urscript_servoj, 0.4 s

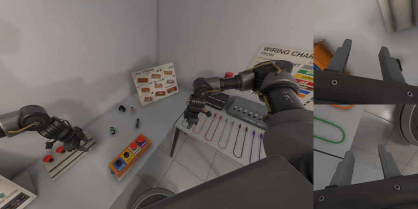R joints 93 48 -116 113 -67 -7 83, 451 -338 872, 1 0 -100, -94 34 0, 40. L joints 85 46 -104 102 -64 -1 55, 496 283 863, 0 -21 -98, 100 1 0, 47. Torso joints 761. Base. Camera 128 -23 1459, 67 -21 -71, -29 -96 0
servoj([1.6298, 0.8462, -2.0208, 1.9774, -1.1753, -0.1242, 1.4436]) # right
rq_move(162) # right
servoj([1.4778, 0.8064, -1.8117, 1.7845, -1.1108, -0.0094, 0.9633]) # left
rq_move(146) # left
set_torso([0.761])
set_base([0.000, 0.000, 0.0000])

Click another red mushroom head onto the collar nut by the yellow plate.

servoj([1.4076, 0.9439, -1.7231, 1.7775, -1.0944, -0.1504, 1.5340]) # left
set_base([0.000, 0.000, 0.0003])
